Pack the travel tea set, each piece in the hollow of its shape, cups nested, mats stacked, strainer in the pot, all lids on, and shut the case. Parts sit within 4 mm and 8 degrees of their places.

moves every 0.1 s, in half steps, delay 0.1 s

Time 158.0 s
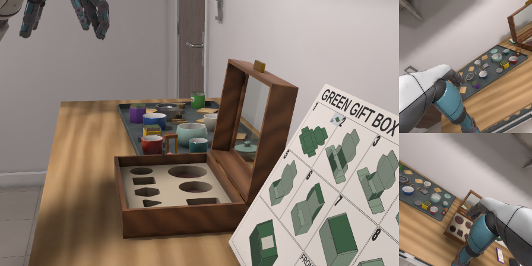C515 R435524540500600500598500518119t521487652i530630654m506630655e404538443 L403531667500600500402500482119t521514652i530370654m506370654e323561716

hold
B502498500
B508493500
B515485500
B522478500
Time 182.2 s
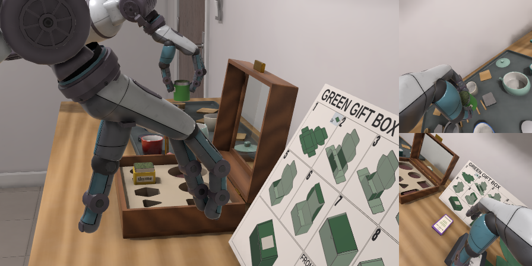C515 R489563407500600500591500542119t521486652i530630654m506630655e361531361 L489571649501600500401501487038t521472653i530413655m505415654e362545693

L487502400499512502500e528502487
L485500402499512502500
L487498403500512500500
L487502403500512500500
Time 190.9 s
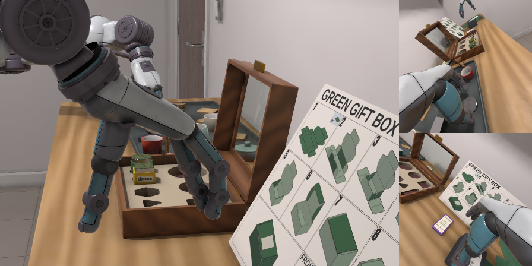C515 R489563407500600500591500542119t521486652i530630654m506630655e360531361 L468592621500600500450500587058t521481653i530404654m506403655e358556693

L500520500
hold
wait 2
L500502500
L500504500
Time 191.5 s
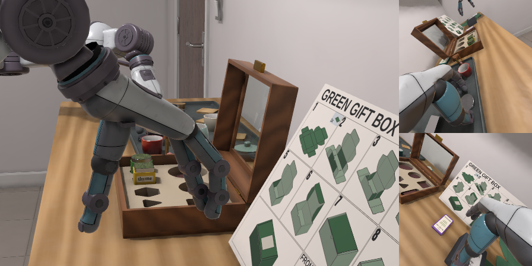C515 R489563407500600500591500542119t521486652i530630654m506630655e360531361 L468596621500600500450500587058t521481653i530404654m506403655e358558693

L500504500
L501504498
L501506498
L500506500
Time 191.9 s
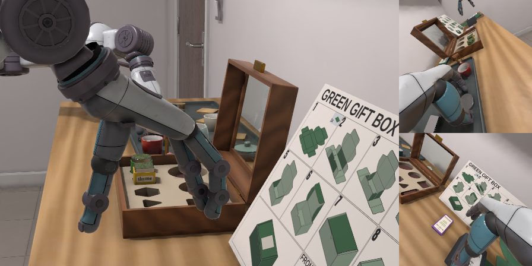C515 R489563407500600500591500542119t521486652i530630654m506630655e360531361 L468597621500600500450500587058t521481653i530404654m506403655e358558693

L500504500
L500504500
L500504500
L500500500
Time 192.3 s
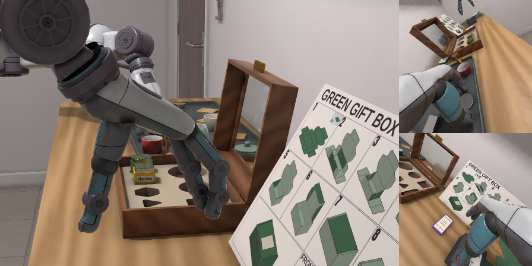C515 R489563407500600500591500542119t521486652i530630654m506630655e360531361 L468598621500600500450500587057t521481653i530404654m506403654e358559693

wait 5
Lt500499500
Lt500496500i500503500m500504500
Lt500492500i500507500m500507500
Lt500490500i500510500m500510500
Lt500489500i500511500m500511500
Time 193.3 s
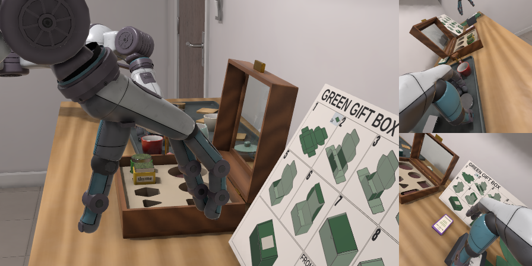C515 R489563407500600500591500542119t521486652i530630654m506630655e360531361 L468598621500600500450500587051t521478653i530407654m506407655e358559693

Lt500490500i500509500m500505500
Lt500499500i499500500m500500499
Lt501495499i499502499m500501499
Lt501490497i500505498m500503498
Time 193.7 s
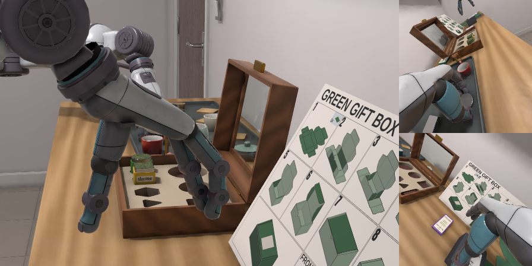C515 R489563407500600500591500542119t521486652i530630654m506630655e360531361 L468598621500600500450500587041t521474654i530412655m506412655e358559693

Lt501489497
Lt501488498i500508499m500506499
hold
hold
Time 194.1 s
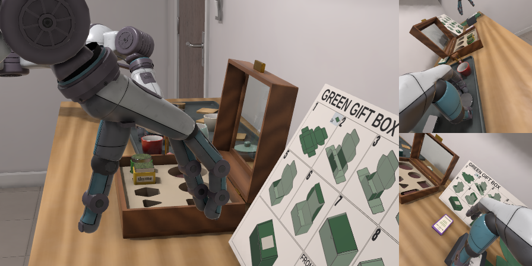C515 R489563407500600500591500542119t521486652i530630654m506630655e360531361 L468598621500600500450500587039t521472653i530413655m505413654e358559693

hold
L499498502
R500500503500498500500 L499482502
R499500504500496500500 L500462500
R500500506500494500500 L501438498
